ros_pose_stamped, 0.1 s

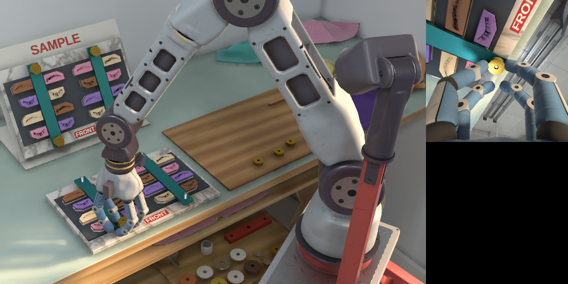R 717 172 46, 0 7 -100, -100 -3 0, 22, tips 18 -19 146, 18 19 146, -18 12 145, -18 -11 145. Base. Camera 94 1056 1051, 34 -73 -59, -89 -46 5
pose: {position: {x: 0.7172, y: 0.1721, z: 0.0456}, orientation: {x: -0.716, y: 0.698, z: 0.025, w: 0.023}}
gripper: {position: 0.0216}
thumb: {thumb_x: 0.0184, thumb_y: -0.0190, thumb_z: 0.1464}
index: {index_x: 0.0184, index_y: 0.0186, index_z: 0.1462}
middle: {middle_x: -0.0184, middle_y: 0.0116, middle_z: 0.1447}
ring: {ring_x: -0.0184, ring_y: -0.0114, ring_z: 0.1448}
base: {forward: 0.0000, left: 0.0000, turn_left: 0.000}

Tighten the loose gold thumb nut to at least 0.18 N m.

pose: {position: {x: 0.7195, y: 0.1720, z: 0.0456}, orientation: {x: -0.675, y: 0.737, z: 0.024, w: 0.024}}
gripper: {position: 0.0058}
thumb: {thumb_x: 0.0185, thumb_y: -0.0102, thumb_z: 0.1430}
index: {index_x: 0.0184, index_y: 0.0058, index_z: 0.1418}
middle: {middle_x: -0.0184, middle_y: 0.0035, middle_z: 0.1416}
ring: {ring_x: -0.0184, ring_y: -0.0034, ring_z: 0.1417}
base: {forward: 0.0001, left: 0.0001, turn_left: 0.000}
